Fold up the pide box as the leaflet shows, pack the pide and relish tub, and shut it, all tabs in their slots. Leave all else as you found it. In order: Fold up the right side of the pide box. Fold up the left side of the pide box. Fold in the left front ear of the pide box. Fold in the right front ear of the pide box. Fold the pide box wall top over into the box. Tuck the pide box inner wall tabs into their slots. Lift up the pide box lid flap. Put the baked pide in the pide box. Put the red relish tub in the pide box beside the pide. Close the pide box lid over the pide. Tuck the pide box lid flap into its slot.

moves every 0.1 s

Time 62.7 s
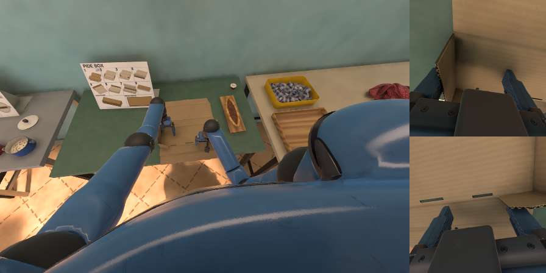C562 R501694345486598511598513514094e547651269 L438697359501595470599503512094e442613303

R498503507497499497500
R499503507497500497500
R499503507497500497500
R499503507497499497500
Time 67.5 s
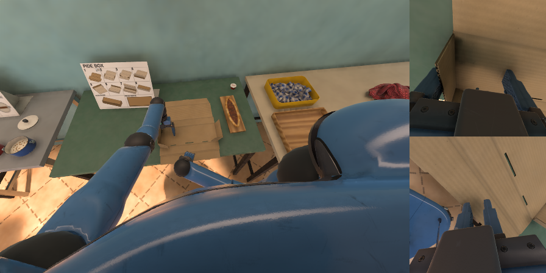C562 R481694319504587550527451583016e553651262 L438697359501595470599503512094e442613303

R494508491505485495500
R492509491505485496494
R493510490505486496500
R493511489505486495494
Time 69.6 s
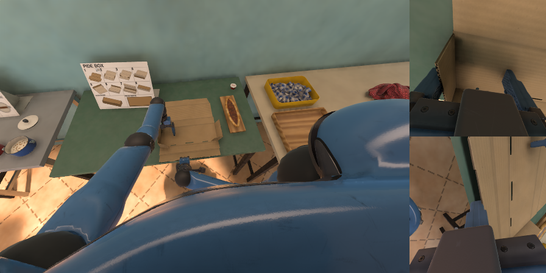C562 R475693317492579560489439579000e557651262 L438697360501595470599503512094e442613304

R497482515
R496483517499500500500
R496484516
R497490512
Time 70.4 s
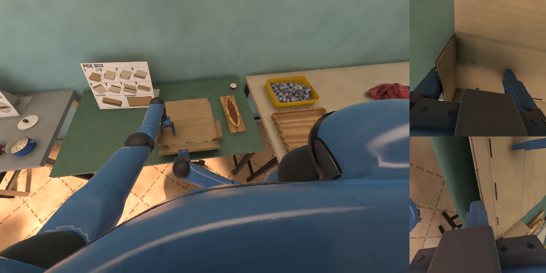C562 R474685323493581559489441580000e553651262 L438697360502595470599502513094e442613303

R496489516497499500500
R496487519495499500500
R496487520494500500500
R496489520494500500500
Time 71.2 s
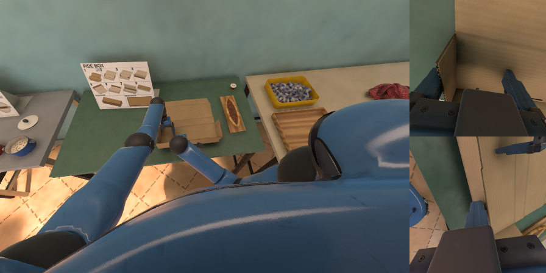C562 R473675336495590544488456589000e539650271 L438697360501595470599503513093e442613304

R496499519494499500500
R497500514496499500500
L501514494
hold
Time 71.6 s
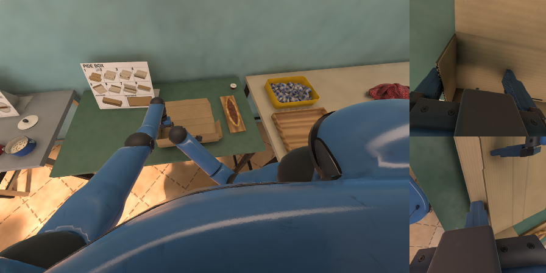C562 R472674340495592538487462592000e535649274 L438697360501595470599503513093e442613303

hold
R498502510497500500500
R497502517494500500500
R497503521493500499500
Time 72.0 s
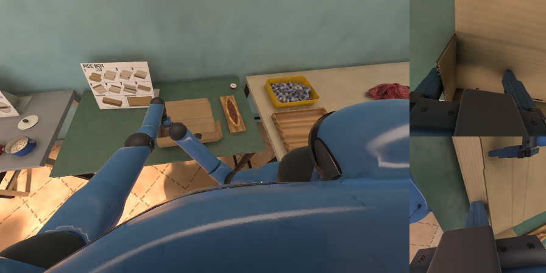C562 R471674343495594534487466593000e532648278 L438697360501595470599503513093e442613303

R497504520493500499514
R497505518494500499507
R498506516494500499514
R498507514494500500500
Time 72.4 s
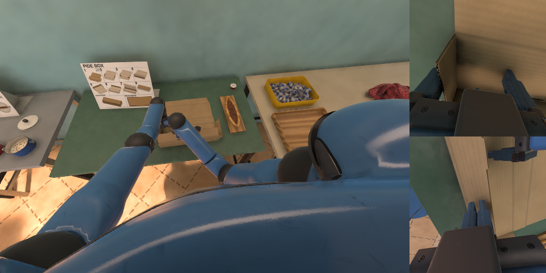C562 R471676349497597524487476596003e527646285 L438697360501596470599503513093e442613303

R499508510494500500500
R500506507
hold
L500515492
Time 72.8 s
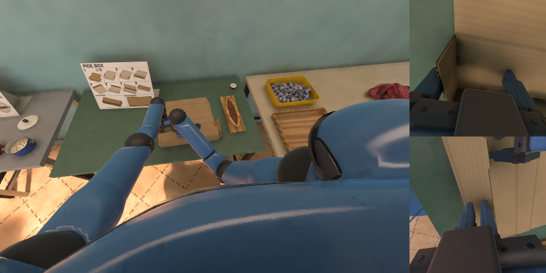C562 R471678351498598518486482597013e526645287 L438697360501596471599503514094e442613303

R499502505500501500500
hold
hold
R500502507500498500508
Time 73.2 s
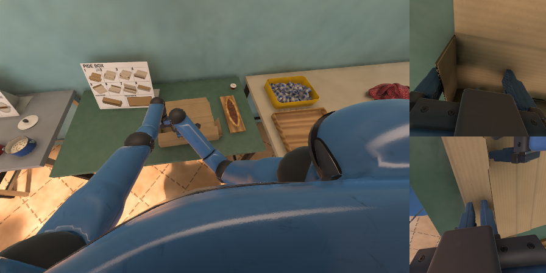C562 R471678351498598517487482598013e526644288 L438697360501596471599503514094e442613304

R501503508499497500515
R501505507498498500500
R501507505497500499522
R500507504496501499500
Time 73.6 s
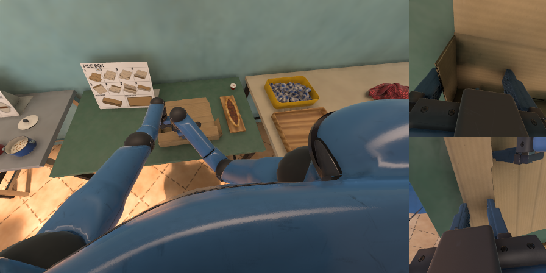C562 R471679351498599514484486598034e525644289 L438697360501596471599503514094e442613304

R499508503496500499508
R499509502497500499500
R499508501497500500508
R500508500495500500500
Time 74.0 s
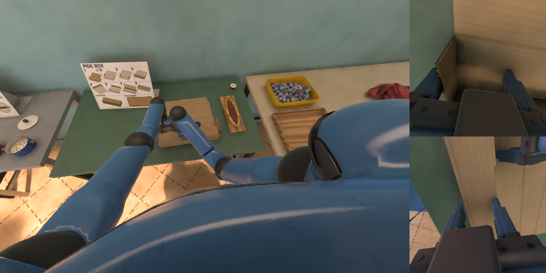C562 R471680351498600509484491598050e524643290 L438697360501596471599503514094e442613304

R500508500495500499507
R500509499495500499500
R500509499495500499500
R501509498495500499500
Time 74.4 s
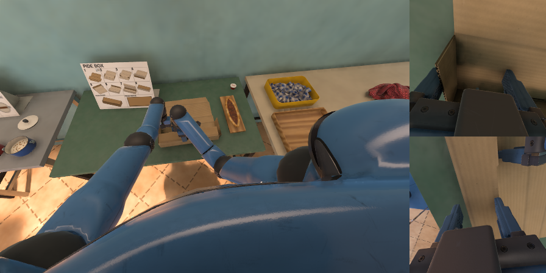C562 R471682350499600504484496599057e524642292 L438697360501596471599503513093e442613304

R501509497495500499500
hold
R501508497
hold
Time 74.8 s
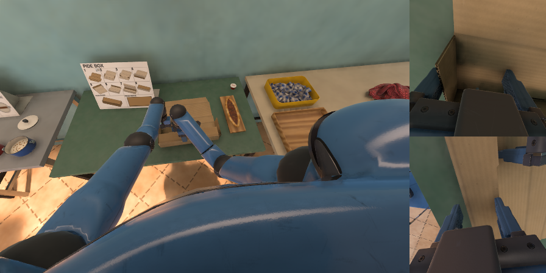C562 R471682350500600502484498599057e523642292 L438697360501596471599503513093e442613304

hold
hold
R500511501497500499494
R500514503497500499489
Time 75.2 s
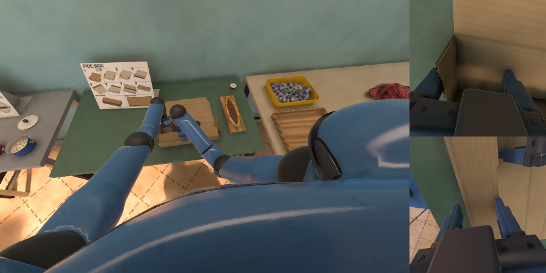C562 R471683351500600502484498599057e523642292 L438697360501596471599503513093e442613304

R500516502
R501517501497500500486
R502518497
R502519496496500499495
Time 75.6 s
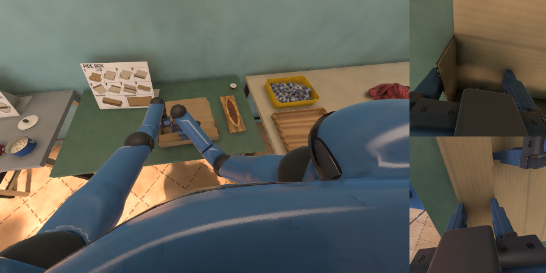C562 R471684352499600502484498599039e523642293 L438697361501596471599503513093e442613304

R502522495
R502524495497500499494
R502526494
R502528495 L499516492
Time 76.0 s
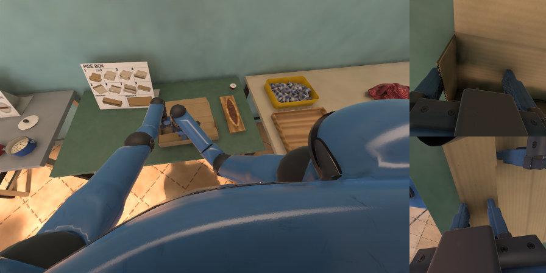C561 R470685352500600500484500599033e522642294 L438697361501596471599503514093e442613305

R502530495
R502531495 L500517492
hold
R498503506 L498504505499500500500
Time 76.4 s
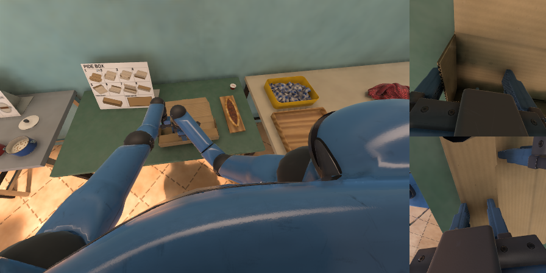C561 R471685351500600499484501599033e522642295 L438697362501596472599503514093e442612306

hold
hold
hold
hold
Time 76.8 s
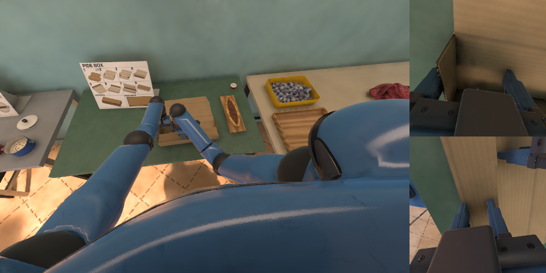C562 R470684351500600499484501599033e522641293 L438697361502596472599502514094e442612304

hold
hold
hold
R501504499501499500507
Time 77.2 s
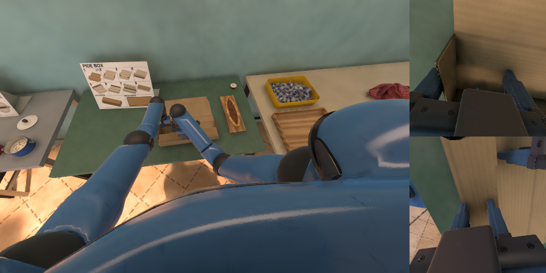C562 R471684351500600500484500599033e523641293 L438697361502596471599503514094e442611304

R501503499501499500514
R501503498
R501503497500500500521
R501503497
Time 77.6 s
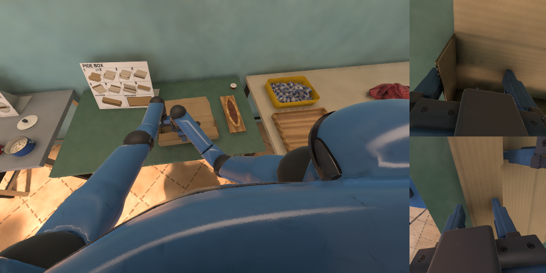C562 R471684350500600501483499599054e523642292 L438697361502596471599503514094e442611304

R501503498500500500510
R501504497
R501505497
hold
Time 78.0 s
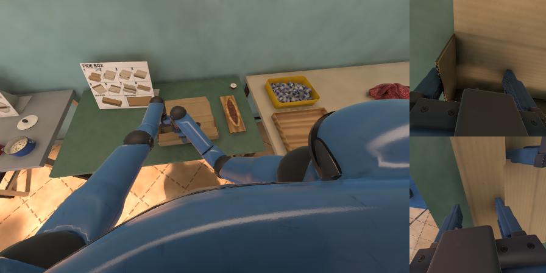C562 R471684349500600502483498599059e524643291 L438697361502596471599503514094e442611304

R500506498
R500508499
R500510499499500500503
R500511499
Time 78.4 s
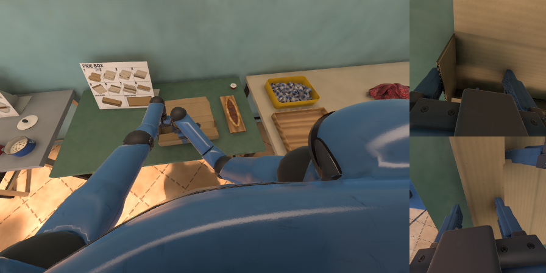C562 R471686349499600502483498599058e524643290 L438697361501596471599503514094e442611304

R500512498
hold
R500511499498499499496 L500504498
hold
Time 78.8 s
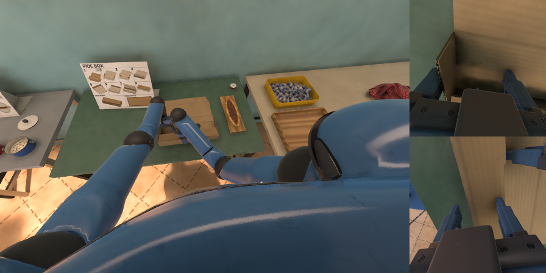C562 R471686349500600504483496599061e524643290 L438697361501596472599503514094e442612304

hold
R500511499497500500506
hold
hold
hold
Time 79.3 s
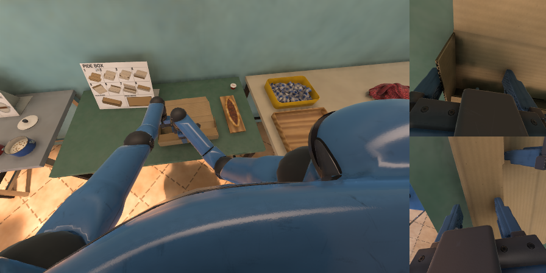C562 R471686350499600504483496599057e524643290 L438697361501596472599503514094e442612304

R501509498 L498492500
R502506499 L496481501500500500500
R502504499 L493477501504500501500
R501503499 L493477499507500502500
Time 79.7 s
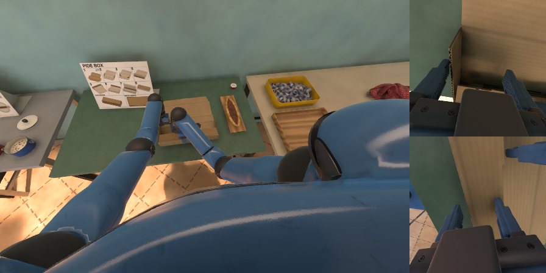C562 R471686349499600503483497599057e525643290 L437690361501597474599503514094e442619297

R501502499 L493476499508500502500
R501501499 L493476499507501501497
R501501499 L495486498505507500500
L496496496503513499495
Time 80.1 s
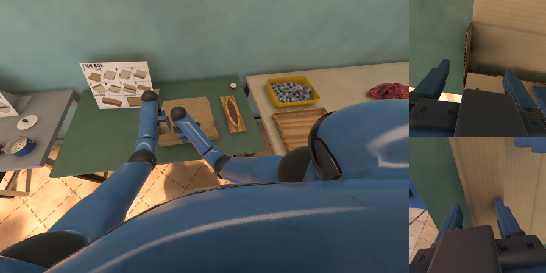C562 R471685349499600502483498599057e524643290 L434681360498599485599503510094e442627289

L497499496502515499505
L497500496501516499490
L497500496501516499497
L497500496502515499494
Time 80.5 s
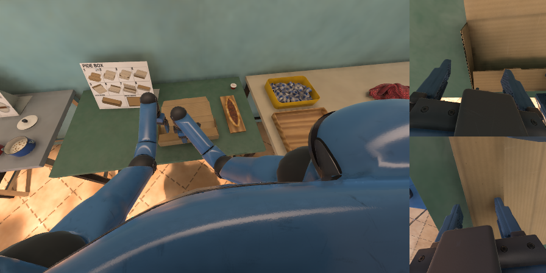C562 R471685349499600501483498599057e524643290 L433681358497599488599501485089e442630286

L497500496502515499500
L497500496501516498495
L497500496501516498500
L498499497502515499500
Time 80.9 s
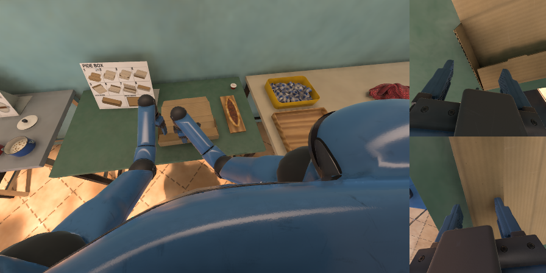C562 R471685349499600501483498599057e524643290 L431680357497600492592500462080e442633283

L498499496502515499500
L497499496502516499495
L497500497502516499500
L497501497501515499497
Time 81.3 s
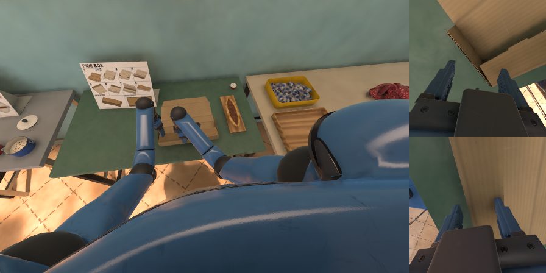C562 R471685349499600501483498599057e524643290 L430680355497600496580500440075e441635279

L501501495501515499500
L506501493500515499497
L509502492500514499500
L509502492500514499500
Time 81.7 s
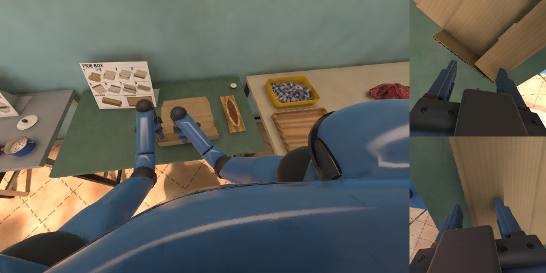C562 R471685349499600501483498599057e524643290 L432680352498600497565499424069e442638276

L509502492500515499500
L509502492501515499495
L509502492501515500500
L509502492500515500497
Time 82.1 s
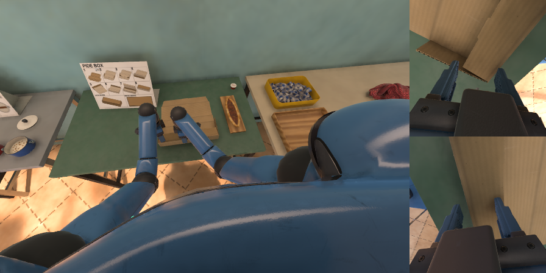C562 R471685349499600501483498599057e524643290 L436681348498600499545500411064e444640271

L508502493500514499500
L508503493500514499497
L508502493500515499500
L508502493500514499500
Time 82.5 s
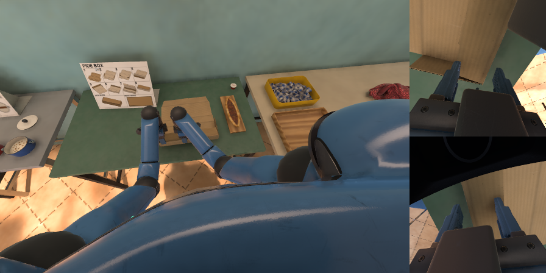C562 R471685349499600501483498599057e524643290 L440682345499600499523499403058e445642268

L505502496500508500500
L502501499
hold
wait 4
L501499500
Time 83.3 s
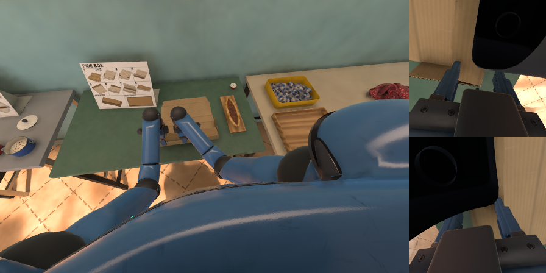C562 R471685349499600501483498599057e524643290 L441683344499600499516500401058e446643267

hold
L500500500
hold
hold
L500504500
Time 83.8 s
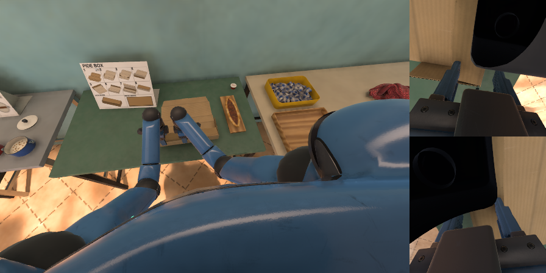C562 R471685349499600501483498599057e524643290 L441683344499600499516500401058e446643266

L500507499500500499500
L500507500
L500506501
hold
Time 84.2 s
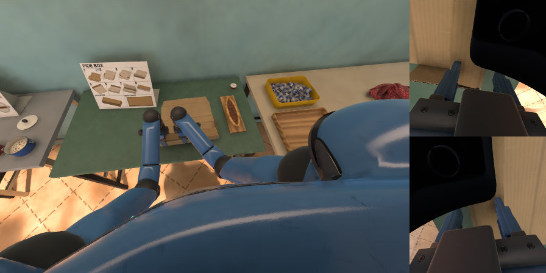C562 R471685349499600502483498599057e524643290 L441685344500600500516500401058e445643266

L501502500
hold
hold
R503498499 L500502500
R507494499
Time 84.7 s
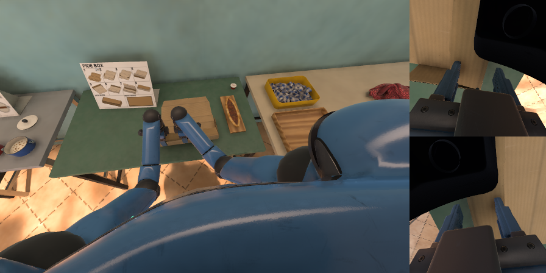C562 R472685349500600501483499599057e525643290 L441685344500600500517500401058e446643266

R515490501
R524489503
R534495504
R542500505
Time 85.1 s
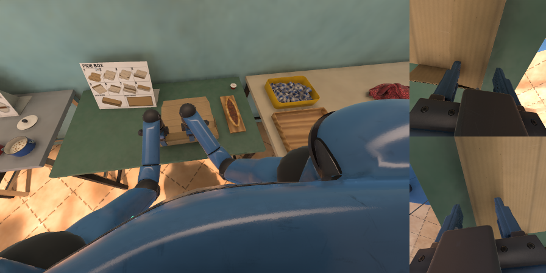C562 R485681350499600501483499599057e530645289 L441685344500600500517500401058e446643266

R545502506
R547501506
R547500507
R546499509
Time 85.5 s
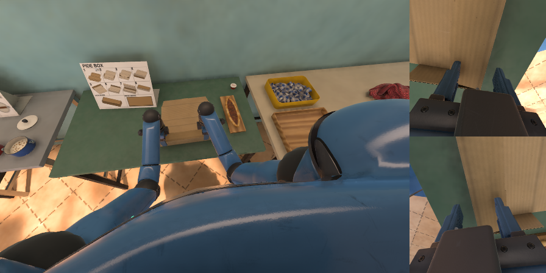C562 R505682353499600501483499599057e538647285 L441685344500600500517500401058e445643266

R546501510
R545502511
R544502509
R542501507
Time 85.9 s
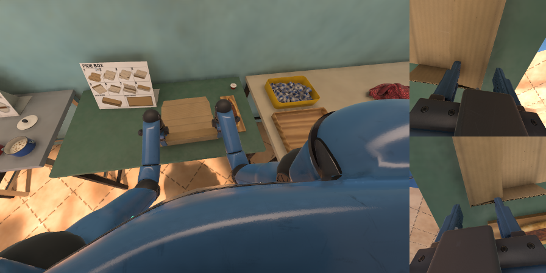C562 R525682358499600501483499599057e544648283 L441685344500600500517500401058e445643266

R533503506
R522508505
R509515502
R498518499
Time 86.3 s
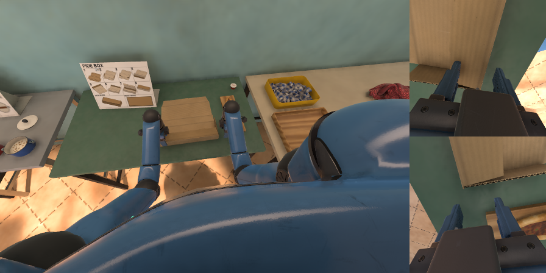C562 R533687359499600501483499599057e546649282 L441685344500600500517500401058e445643266

R496512498
hold
hold
R500500501
R499500501
